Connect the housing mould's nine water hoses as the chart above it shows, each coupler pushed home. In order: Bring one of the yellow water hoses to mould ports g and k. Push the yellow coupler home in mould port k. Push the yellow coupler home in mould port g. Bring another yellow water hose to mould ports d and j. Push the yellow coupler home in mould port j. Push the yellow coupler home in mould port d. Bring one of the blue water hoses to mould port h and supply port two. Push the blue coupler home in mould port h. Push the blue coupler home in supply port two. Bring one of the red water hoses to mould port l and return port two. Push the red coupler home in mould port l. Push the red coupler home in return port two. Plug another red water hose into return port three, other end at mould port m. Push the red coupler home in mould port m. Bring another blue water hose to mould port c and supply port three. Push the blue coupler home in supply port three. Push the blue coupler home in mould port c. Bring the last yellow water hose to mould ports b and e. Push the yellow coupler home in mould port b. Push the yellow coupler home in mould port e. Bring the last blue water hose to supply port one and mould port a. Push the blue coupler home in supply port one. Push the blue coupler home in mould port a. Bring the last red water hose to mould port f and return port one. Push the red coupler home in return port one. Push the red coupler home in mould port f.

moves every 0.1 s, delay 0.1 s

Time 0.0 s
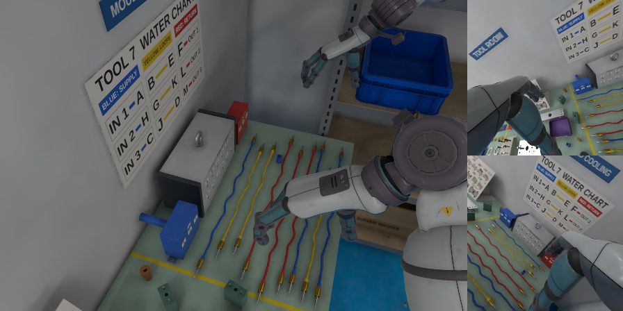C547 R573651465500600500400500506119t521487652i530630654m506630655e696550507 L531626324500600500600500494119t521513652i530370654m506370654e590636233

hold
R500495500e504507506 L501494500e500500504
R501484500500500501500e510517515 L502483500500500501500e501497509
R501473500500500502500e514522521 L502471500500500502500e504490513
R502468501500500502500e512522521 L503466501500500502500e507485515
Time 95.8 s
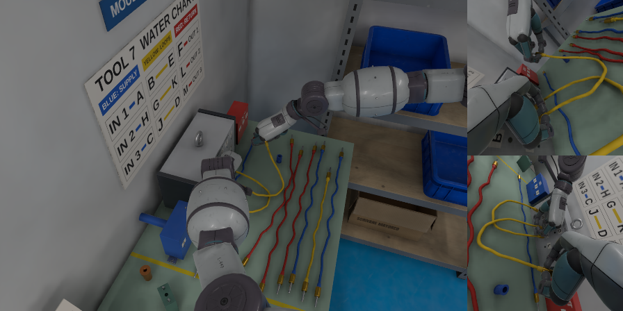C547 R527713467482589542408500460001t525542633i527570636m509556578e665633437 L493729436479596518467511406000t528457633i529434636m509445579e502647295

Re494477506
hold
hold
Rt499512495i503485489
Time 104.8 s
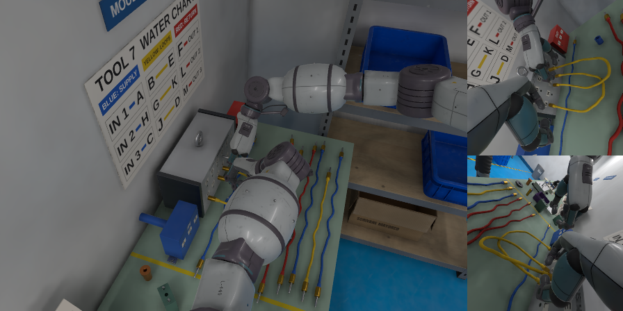C547 R503715443475597508468500405012t525534633i527579635m509554587e621633430 L503703400464591481547500412012t524465633i526418636m509445593e492642279

Rt500501500i500499500m500500504
R499500500t500504500i501495500m500501502
Rt500504500
Ri500495500
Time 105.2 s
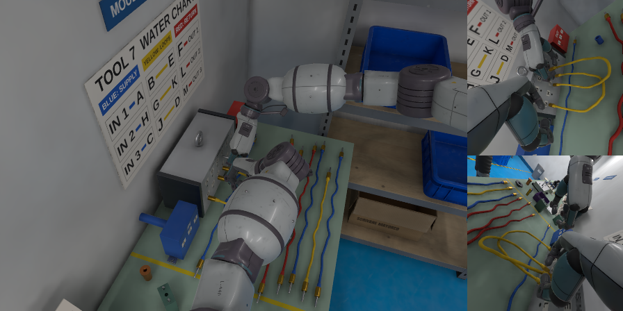C547 R502715443475597508468500405008t524537633i527577635m509554592e621633430 L502704400464591481547500412012t524465633i526418636m509445593e492642279

Rt500498500i500495500
hold
Ri501495500
Ri501495500
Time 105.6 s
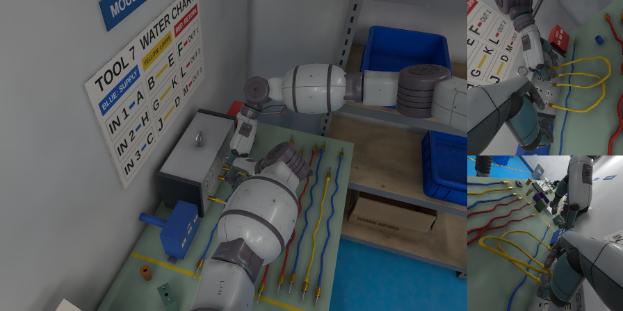C547 R502715443475597508468500405006t524536633i527570635m509554593e621633430 L503704400464591481547500412012t524465633i526419636m509445593e492642279

Ri501495500
Rt500502500i500500499
Rt500506498i500498498m500500498
Rt500503500i500499501m500500501
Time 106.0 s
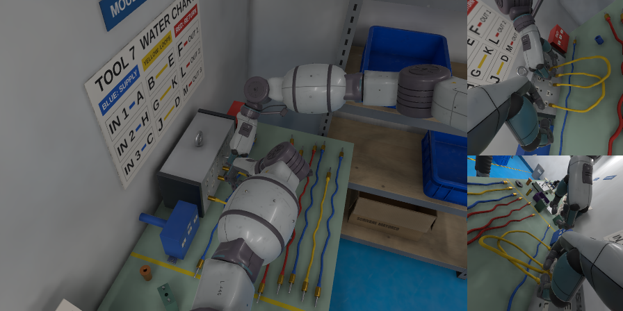C547 R502715443475597508468500405003t524537633i528567635m509555593e621633430 L503704400464591481547500412012t524465633i526418636m509445593e492642279

Rt500502500i500500501m500500501
Rt500503499i500498499m500500499
Rt500504499m500499496
R499500500t500507498i501495498
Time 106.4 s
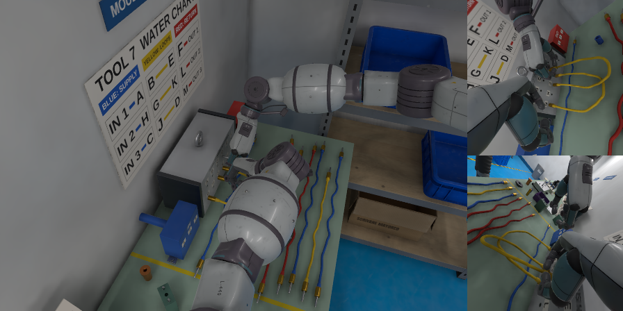C547 R502715443475597508468500405001t524539633i528566635m509555592e621633430 L503704400464591481547500412012t524465633i526418636m509445593e492642279

R498500500m500500496
R495500502t500507497i501494497m500500496
R491500503t500508497i501493497m500500496
R487499504i501493496m500500496
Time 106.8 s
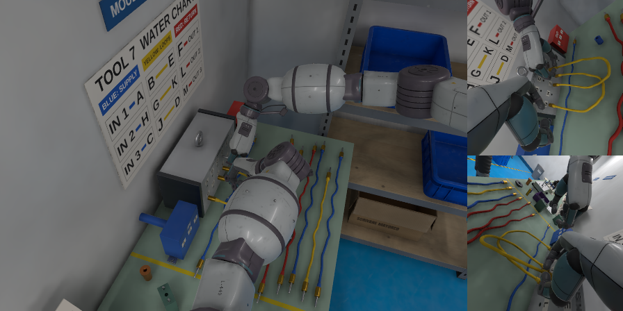C547 R502715443476597508468500405000t525540633i528566635m509554587e620633429 L503703400464591481547500412012t524465633i526419636m509445593e492642280

R485499505t499509496i501492496m500500497
R481499507t499510496m500501497
R478499509
R476501511t499511496i502491496m500501497
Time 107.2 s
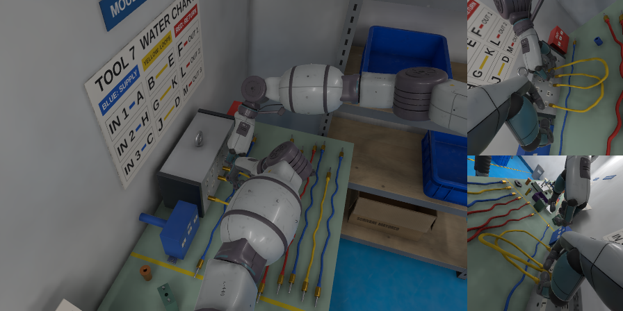C547 R499714444475596509468500405000t526540633i528566635m509555582e617634428 L504702399464591481547500412012t524465633i526419636m509445593e492642280

R481504509
hold
R489503507
Rm500501499 L497502503
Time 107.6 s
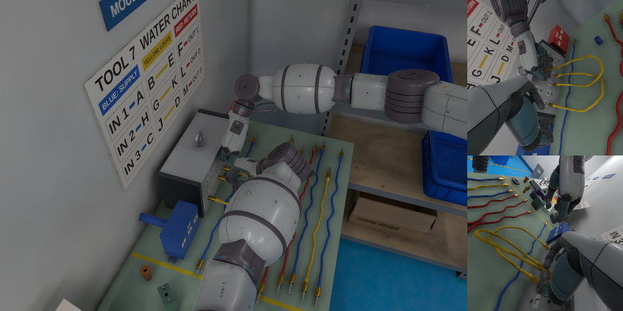C547 R496714444476597508468500405000t528541633i529567635m509555580e610633425 L503703399464591481547500412012t524465633i526419636m509445593e492642279

hold
hold
R495503505t498514494i501487494
R499502503t498514493i501486493
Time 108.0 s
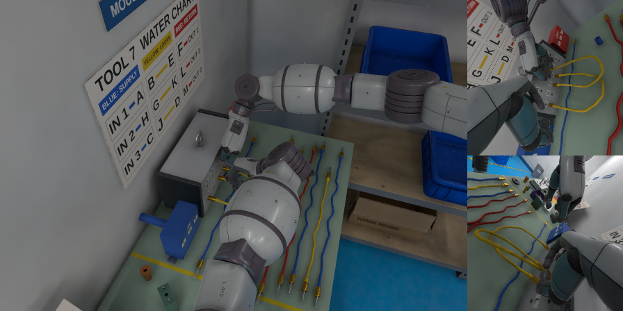C547 R496714445476597508468500405000t528541633i529567634m509556579e611633425 L503703399464591481547500412012t524465633i526418636m509445593e492642280

R503502501t498515493
R506502500t499511494i502489494
R506503500t499504498i500496498
R504502500t502499500i500500499
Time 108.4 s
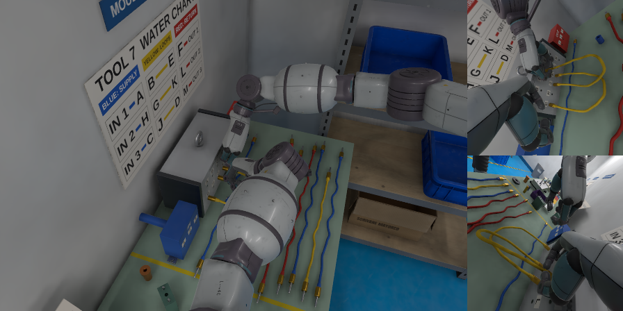C547 R497714444475597509468500405000t525542633i528567636m509556579e614633427 L502704400465591481547500412012t524465633i526418636m509445593e492642279

Ri500501499
Rt502498501
Rt501498501i500501500
R500500501t500496500i500503500
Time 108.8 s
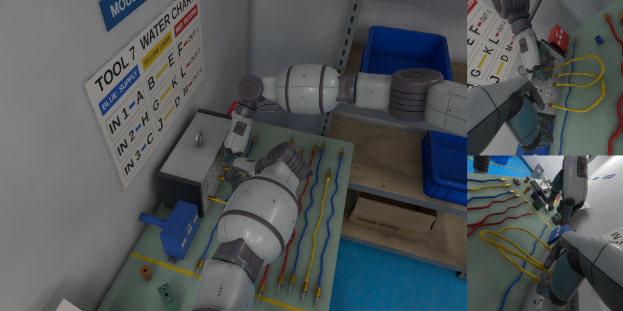C547 R498715444475597508468500405001t527540634i527568635m509556579e615634427 L503704400464591481547500412012t524465633i526418636m509445593e492642280

Rt499494500i499510500m500499504
Rt498492501i498515500m500500507
Rt498496500i499511500m500500507
Rt498499499i499504500m500500507
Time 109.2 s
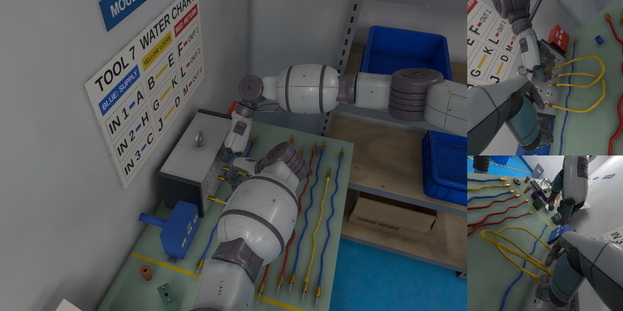C547 R498715445475597508468500405014t526533634i526580635m509556584e615634427 L502704400464591481547500412012t524465633i526419636m509445593e492642280

Rt499502499m500499506
Rt499502499m500499505
hold
R501498500m500500502e502495503
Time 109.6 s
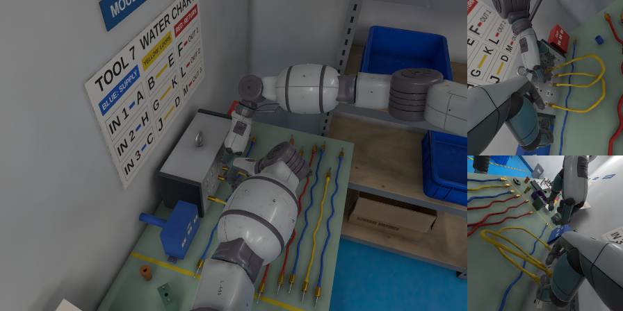C547 R498715444475597508468500405013t525534633i526582635m509555592e615634427 L502704400464591481547500412012t524465633i526419636m509445593e492642280

R505491499501502501500e515492509
R511482499501506502500t500498500i500503500e530490514 L500500499t500502500i500498500
R518476500501511503500t499494500i499506500e545489518 L499499496501498500500t500506500i499495500
R522475502501515504500t500491501i499509500e551488518 L498499492501496499500t500510502i499491500
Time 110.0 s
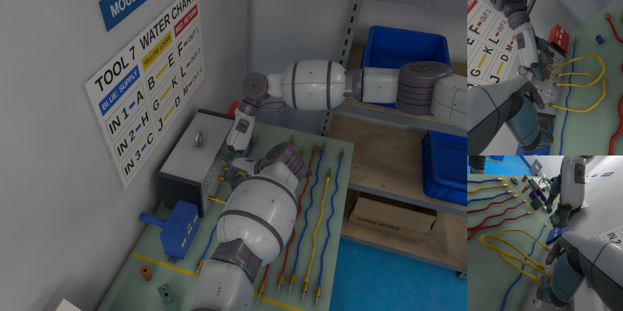C547 R500710444475596511463501407014t524534633i526583635m509555593e621631430 L502704400464591481547500412014t524466633i526418636m509445593e492642279

R523484508500517503500t499489504i498510503e546491515 L495501486501494499500t500511502i499490501
R519493515499518502500t496489510i497510509e536493510 L492499483501492499500t497511508i498490507e496500489
R515500521498519501500t497493508i498505507 L490500480501490499500i498495507e495500487
R514501523499519500500i499504505 L490499479501490498500i498495506
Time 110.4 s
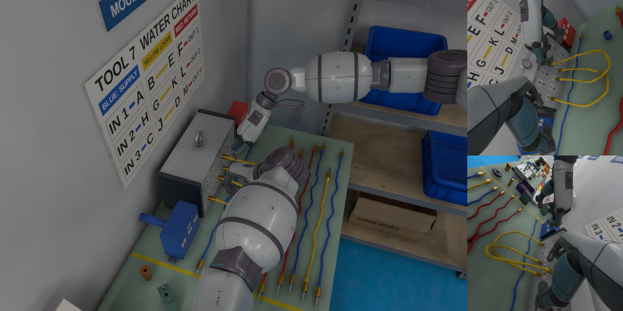C547 R509705449475595518441500419034t522521640i523596642m509555593e638627436 L500703394468592479555501417033t522479639i524405640m509445593e491643276

R516500524499520500500t499499502 L490500478501490498500t499501502i499498503
R516498522499519500500t499499501 L490499479501490499500t500501502
R516498522499519500500t501499501 L491500480501490499500
R516499522500519500500t502499500 L491502480501490499500t501501501
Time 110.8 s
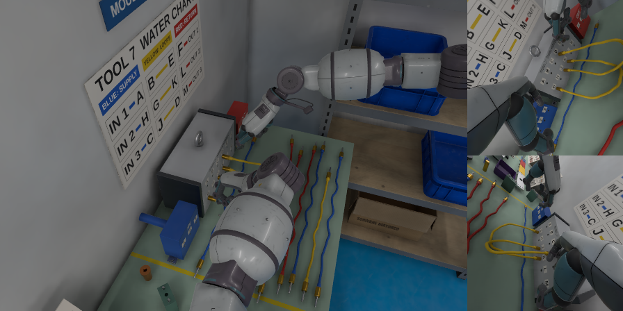C547 R515704458481596522422499438037t520518643i523598644m509555593e648624439 L497703385473593477566501425038t521482643i522402645m509445593e489644269

R515499522500520500500e518486504 L489502481501490499500
R515499522500519500500e516485504 L489501480501489499500
R514501522499519500500e512488503 L490503480501490499500
R513506522499519500500 L491508480501490499500
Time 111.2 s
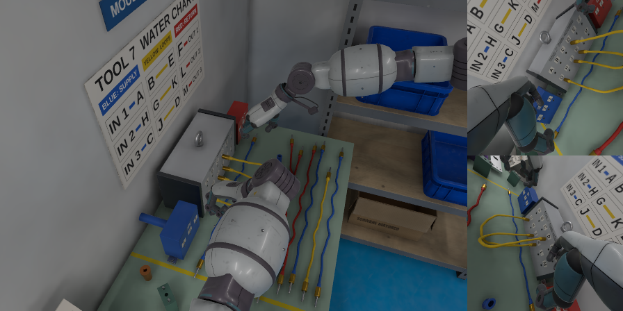C547 R521704468488596526408499462038t522518643i523598644m509555593e655619440 L493704377478594476577501436038t522482643i522402645m509445593e489646264

R509510523500519500500 L488510481501490499500e499504486
R505512526500519500500 L487511482501490499500e499503487
R503515527500520500500 L486515482501490498500e500505486
R502518527500520499500 L485519482501490498500e502509485
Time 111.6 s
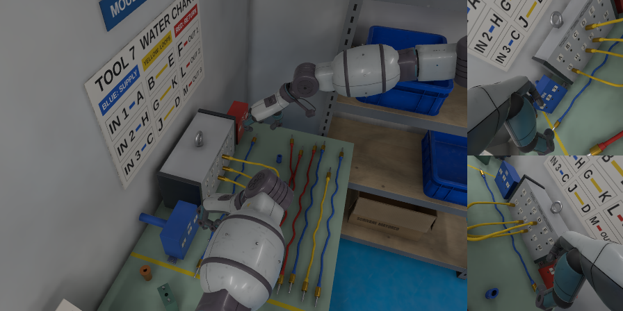C547 R525708478496596526401499488038t522518643i523598644m509555593e656617441 L489708369483595475585501447038t522482643i522402645m509445593e489648258

R501519527500519500500 L484519481502490499500e502509485
R502518526500519500500 L485519481502490499500e502508485
R504520525500519500500 L486519481501491499500e502507486
R502517524501517500500 L487516484501492499500
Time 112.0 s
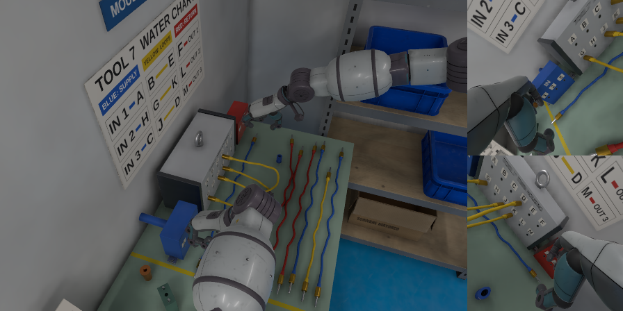C547 R527717489504597525402499519038t522518643i523598644m509555593e650621440 L482717360490596475592500461038t522482643i522402645m509445593e490652250

R501514519501513499500 L490512488501493499500
R501511513501509499500 L494509491501495500500
R500505506 L497504496
hold
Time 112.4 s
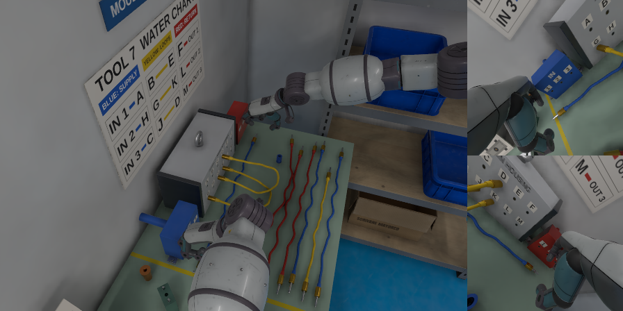C547 R527721495508597524405500532038t522518643i523598644m509555593e647624439 L479721357492597476594500467038t522482643i522402645m509445593e490654248

R500500500500500500500
hold
hold
hold
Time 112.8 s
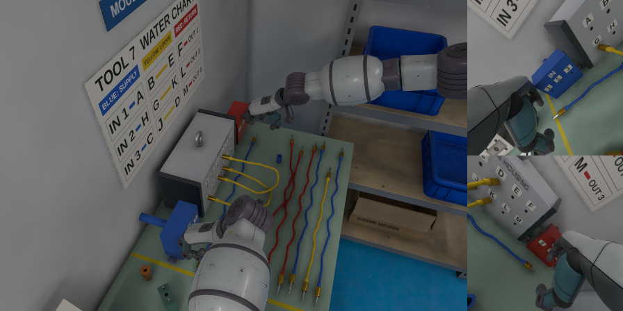C547 R527721495508597524405500532038t522518643i523598644m509555593e646624438 L479721357492597476594500467038t522482643i522402645m509445593e490654247

hold
hold
L502500499
hold
hold
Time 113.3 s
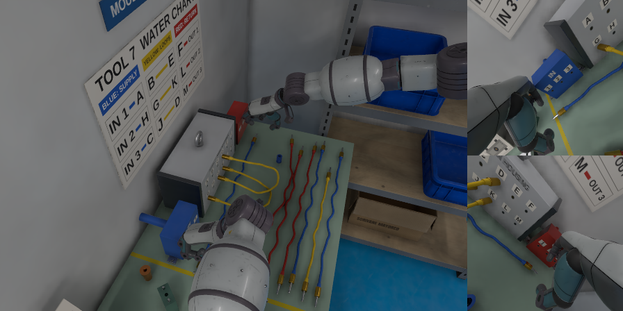C547 R527721495508597524405500532038t522518643i523598644m509555593e646624438 L479721357492597476594500467038t522482643i522402645m509445593e490654247

hold
R498506497497500501500 L501507502503500498500
R497514494493500503500 L502514503508500497500
R496523491488499504500 L503523505512500496500
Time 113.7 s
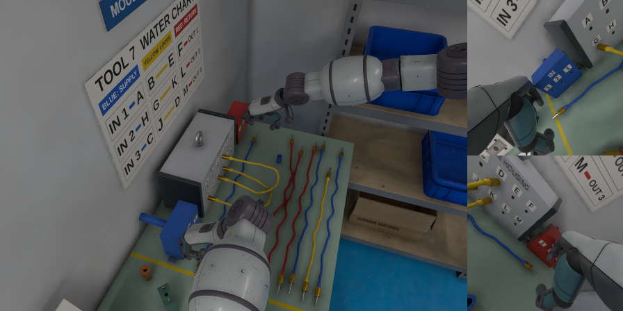C547 R527722495507597522405500532038t522518643i523598644m509555593e646625438 L480722357493597478594499467038t522482643i522402645m509445593e491656245

R495525490486499505500 L502526507514500495500e507512483
R495524492488499504500 L502526507512500496500
R499523494492500503500 L501524504509500497500
R500522496494500502500 L500521502507500498500
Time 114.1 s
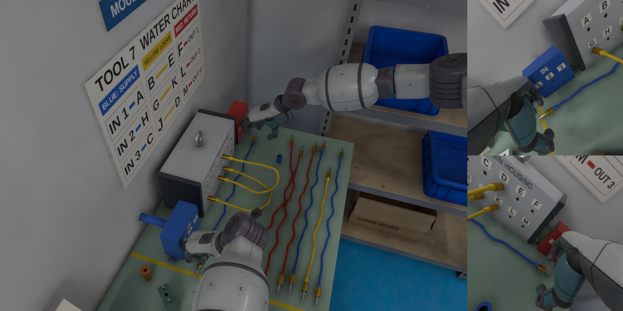C547 R525731491502600507405500531038t522518643i523598644m509555593e643631436 L481731360498600493594499467038t522482643i522402645m509445593e493659241

R500519499496500502500t501502497i501498497 L498518500505500498500t501498497i501501497
R499512501498500501500t502505492i502495492 L498510500t502495491i502504492
R500507500t502505492i502495492 L499506500i502504492
R500506500t501505493i501496494 L500506501t501496493i501504494
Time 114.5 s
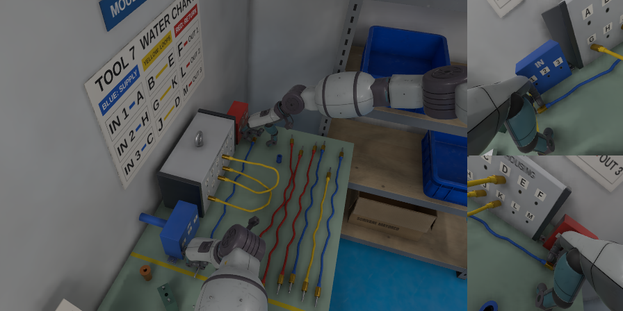C547 R525738489500600500405500531032t524521638i524593639m509555593e640638433 L481738361501600499594499467032t523479638i524406639m509445593e496663238

R499506500t500504497i500497498 L499507502t501496497i501504497
R498505501t500503499i500496500 L499506502i500504499
R499504501t500502500i501495500 L499503501t500497500i500505500
R500503500t500502500i501495500 L499503500t500498500i501504501
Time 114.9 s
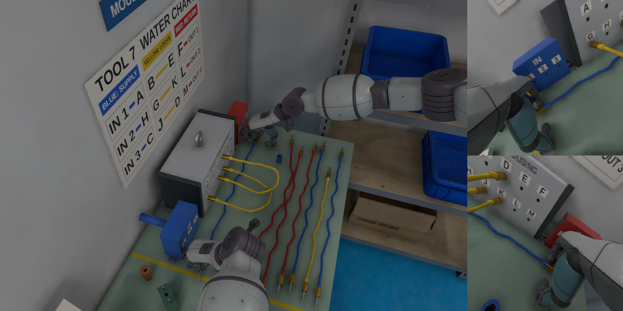C547 R525740489499600500405499531026t524525633i525589635m509555593e640638433 L481740361500600500594500467026t524475633i525411635m509445593e496664238

R500504500t500503500i501495500 L500504499t500497500i501505500
R500504500t500505500i500495500 Lt500495500i500505501
Rt500505500i500496501 Li500504501
Ri500496501 Lt500496500i500504501
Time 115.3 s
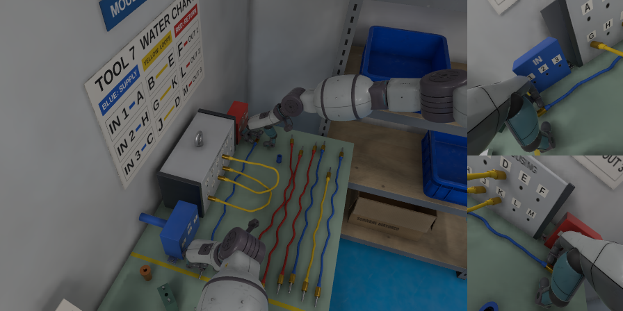C547 R524740490499600501405499531019t524529633i526583635m509555593e639639432 L481740361500600500594500467019t524470633i526417634m509445593e497664238

R500503500t500503500i500496501 L502504500t500497500i500504501
Rt500503500i500496501e498498501 Lt500497500i500504501
Rt500504500i500496501 L501503500t500497500i500504501
Rt500504500i500496501 Lt500497500i500504501
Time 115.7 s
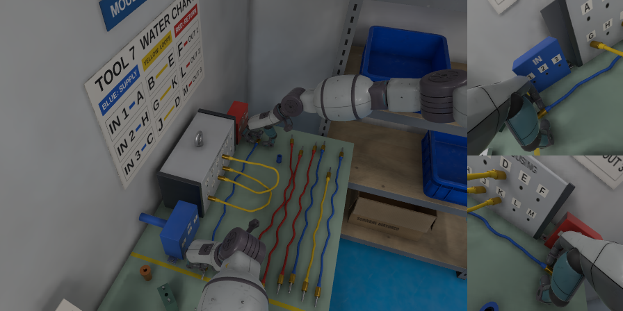C547 R524740490499600500405499531013t524533633i526579635m509555593e639639432 L481740361500600500594500467013t524467633i526421634m509445593e497664238

Rt500504500i500496501 Lt500497500i500504501
Rt500504500i500496501 Lt500497500i500503501
Ri500496501 Lt500497500i500503501
Rt500503500i500496501 Lt500496500i500503501
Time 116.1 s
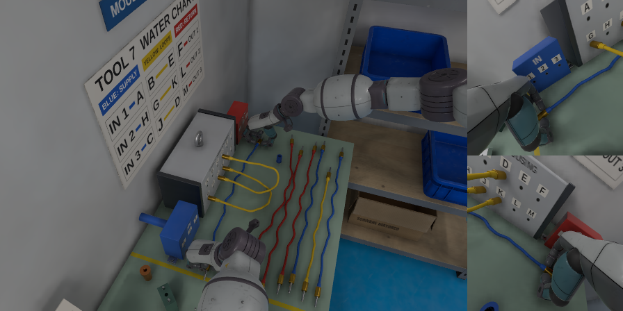C547 R524740489500600500405499531006t524538633i527574635m509555593e639638432 L481740361501600500594499467008t524463633i527425634m509445593e497664238

R501504500t500500499i500499500 L500503500500500500500t500496500i500504501
Rt500503498i500498499m500500498 Lt500501500i500499501
R501504500t501506497i501495497m500499496 Lt500498499i500501500m500500498
L501504500t501495498i501504498m500501496
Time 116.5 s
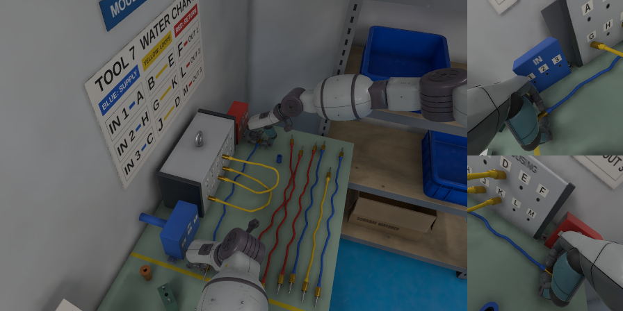C547 R524741489500600500405499531004t524539633i527573634m509555593e639638432 L481740361500600501595500467004t524461633i527427635m509445593e497664238

Rt501507498i501494498m500500496 Lt501493498i501506498
Rm500500496 Lt501494498m500500496
Rm500500496 L502502500t501493498i501506499m500500496
R501501501i501494498m500500496 L501500500i501506498m500500496
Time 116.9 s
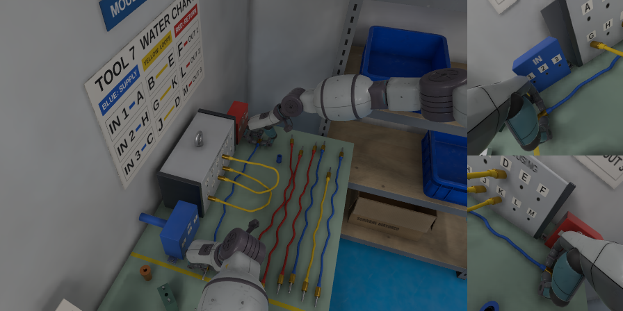C547 R524741489500600500405499531002t524540632i527572634m509554587e639638433 L481741361500600501595500467002t524459632i527428634m509446589e497664238

R501499501 L501498500m500500496e497496501
R501495500t501507498m500500496 L500495500t501493497i501507497m500500496
R500490500 L500491501
R500486500i501494498m500500496 L500488500m500500496
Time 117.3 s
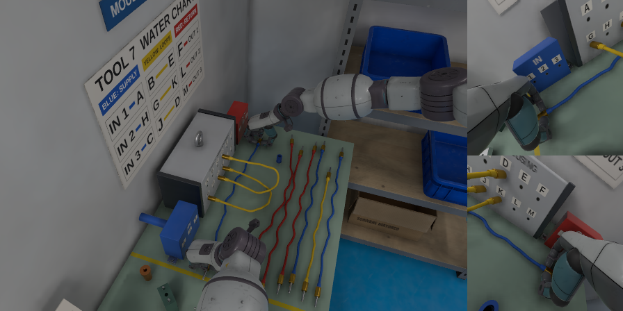C547 R525740490500600500405500531002t524540633i527571634m509554583e640638433 L481740361501600500594500467002t524459633i527428634m509446584e496663238

R502488499 L501488499
R502494499m500501498 L501493498
R501498500499500500500 Lt502493497m500498498
R500501500
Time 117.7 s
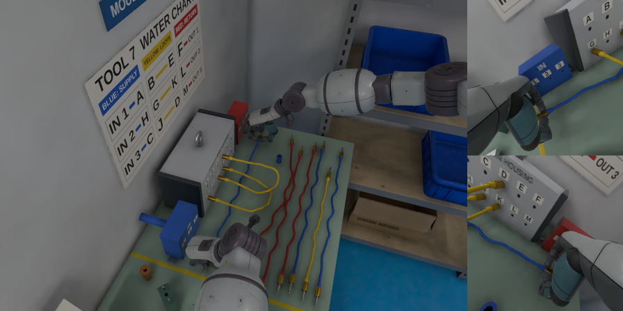C547 R525735490500600501405500531002t524540633i527571635m509555579e642635434 L481735361500600500594500467002t523459633i527428634m509446580e495661238

hold
hold
hold
hold
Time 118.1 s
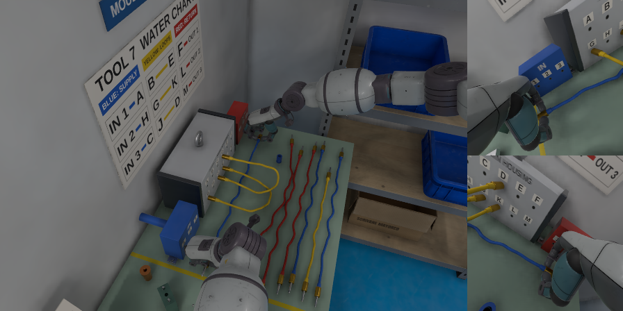C547 R525735490500600500405500531002t524540633i527571635m509555579e642635434 L481735361501600500594500467003t524459633i527428634m509444578e495661238

R501502499 L501502500
hold
hold
L500501499
R500501500
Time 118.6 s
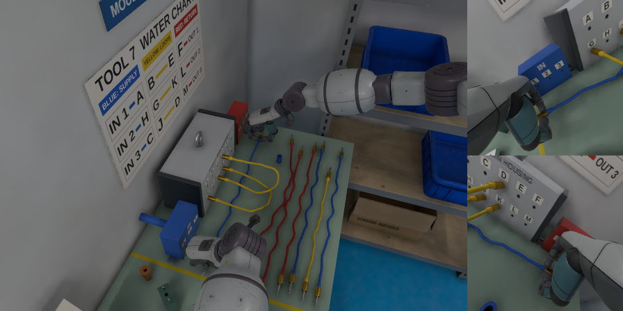C547 R525735490500600500405500531002t524540633i527571635m509555579e642635434 L481735361501600500594499467003t524459633i527428634m509444578e495662238

hold
hold
hold
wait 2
R504492497501500500500t502508496i501492496 L506492500499500500500t502491496i501508497
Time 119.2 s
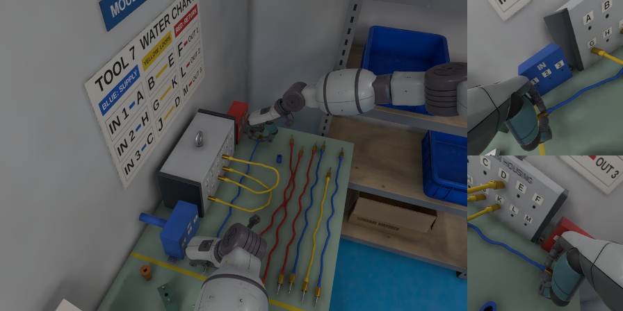C547 R525735490500600500405500531002t524540633i527571635m509555579e642635434 L481735361501600500594499467003t524459633i527428634m509444578e495662238

R508483493502500499500t503513494i502488494 L511482499498500501500t502487494i502512495m500501501
R513472492502500499500e525475511 L516471499498500501500t503486494e494491504
R516469490502500499500t503515494i503487494e527474510 L518467498497500501500t503485494i503513494
R519469489502500499500e530475509 L520467496497501501500
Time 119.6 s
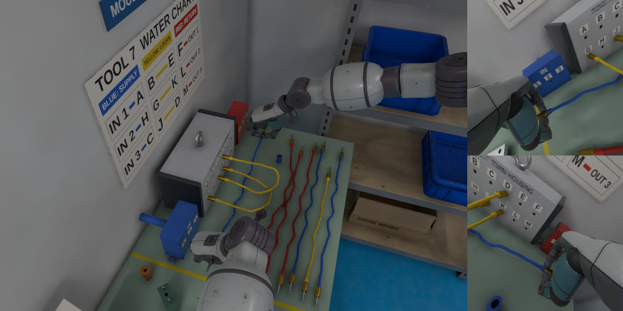C547 R528727487501600503405500531002t524541633i527570634m509555579e648630437 L486727360500600498595500467002t524459633i527429635m509445579e494660238

R520470488502499499500m500501500 L523468495497501501500m500499499
R525474487502498499500i500487493 L528472494497502502500
R530475485503498500500 L533473495498502503500
R538477482503497501500 L540477492499504504500
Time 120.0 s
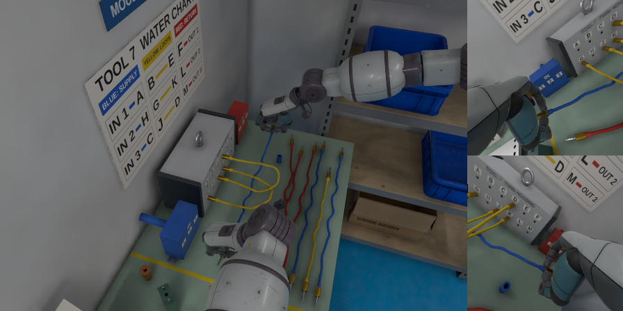C547 R537716483501600507404499530001t523541633i527570635m509556579e661621440 L495715358497600495594501465001t523458633i530429635m509444578e492657239

R546479480502496501500 L546480488499505504500e500501504
R551483479502496501500 L551483486500506504500e501502506
R550485477502495501500 L551483488500506505500e503504510
R546485474502492501500 L550484488499507505500e504505513
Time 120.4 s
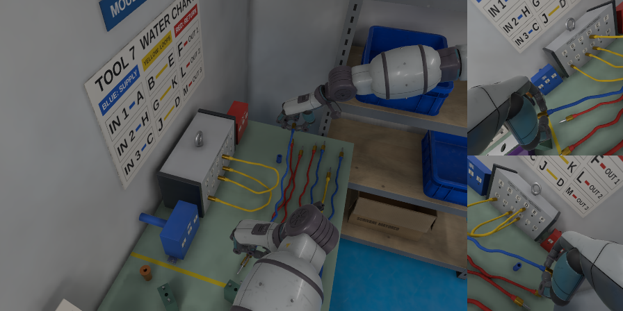C547 R555708475499599512403496525001t523541633i527570635m509556579e682614439 L514707354490599496591507459001t523458633i530429635m509444578e492658241

R538483471502489501500 L544482489498509505500e502502515
R517483469502486500500 L528481494496510503500e497495514
R494482468502482499500 L511481501493510502500t505486493i500513492e494488513
R473481471502480498500 L494482507492510500500e491481511
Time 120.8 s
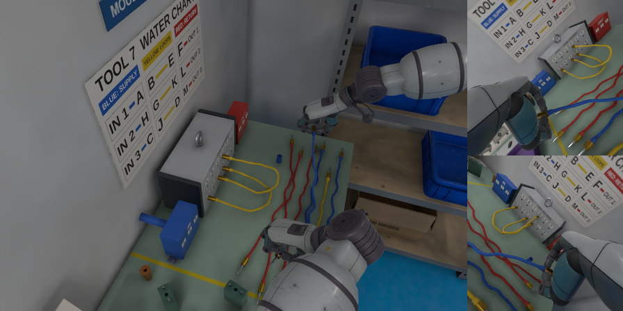C547 R566699462494598517400493505001t523541633i527570635m509556579e700608435 L529698351483598494583511446001t523458633i529429635m509444578e492657247

R463483474502480497500 L485484510492509499500
R458486471502480497500 L482486511492509499500
R458484470502480497500e462499510 L482484512492509500500i502512494
R459484468502480498500e461498509 L482486514492510501500
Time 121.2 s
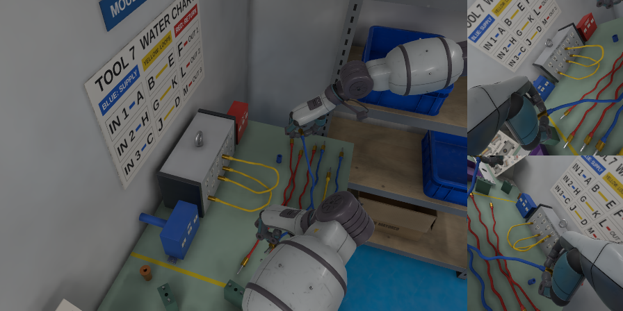C547 R553694452493598519402497481001t523541633i527570635m509556579e691608438 L523693354482597486577505436002t524459633i527429635m509444578e489651249

R459486466501481500500e461500508 L481489516493509502500
R458492464500481501500e460505506 L479494519494509503500
R457496465500482502500e459508505 L477496522495509503500
R457499465499483503500e460510502 L476499524496509504500
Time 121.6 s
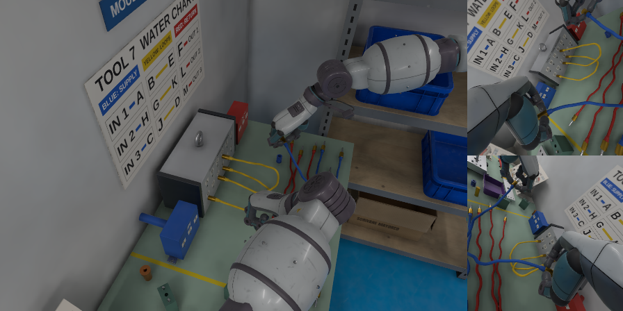C547 R536689438488598518411498455001t523541633i527570635m509556579e676609441 L515689360476595478568500426002t524458633i527429635m509444578e486643253

R459505464498483504500e460514501 L476505524496508505500
R460507465498484504500e461517499 L476508524496508506500
R463513468497484503500e459521496 L477511522497508505500
R465525475495485502500e458527493 L481518519498508504500
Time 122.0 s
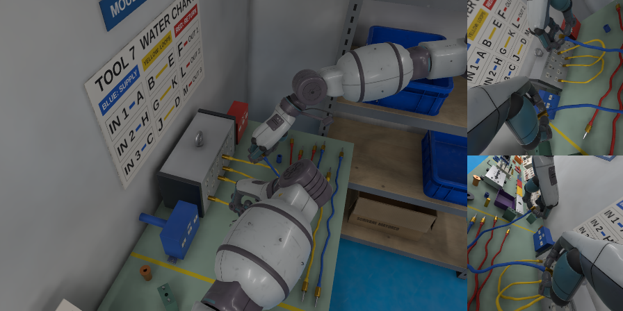C547 R519691423480597513424493435001t523541633i527570635m509556579e659613441 L505691370467591475559499419002t524458633i527429635m509444578e484639259

R467534484494486501500 L486523516499507503500
R473547491493488498500 L492531510500506502500
R477551498493490497500 L494532506501505501500e504510497
R479551504492491496500t505514493 L496530505501504500500e504509496
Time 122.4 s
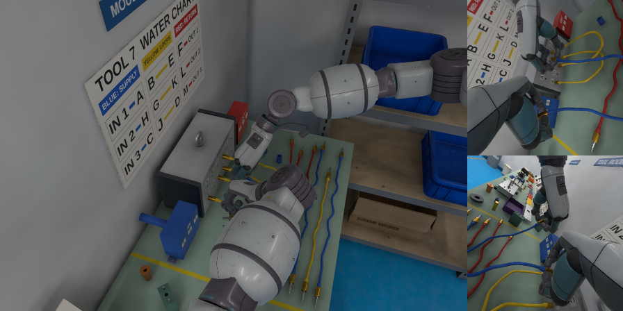C547 R507706417480598500438487423001t523541633i527570635m509556579e642626437 L499701376461589476551499414001t525458633i527429635m509444578e485640261

R480550505491492496500 L496527505501503500500e504509498
R482545505491494496500 L497524504e503509499
R485537504492496496500 L496519503501502500500i503513492
R488524503493498497500 L496512502
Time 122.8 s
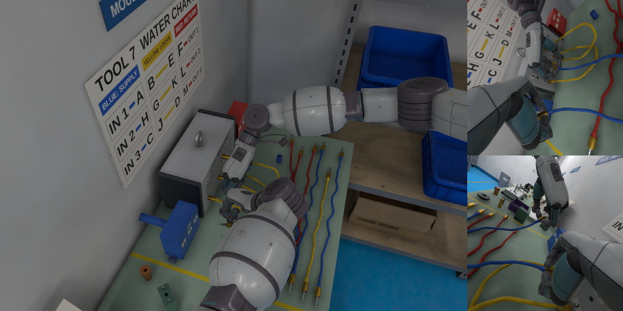C547 R499725418486598485445480419001t524541633i527570635m509556579e623641427 L497711378460589478548499412001t525458633i527429635m509444578e487643261

R492516503495499497500 L497508501
R496509502497499498500 L499504500
Rt502515493i503486493
L500500500
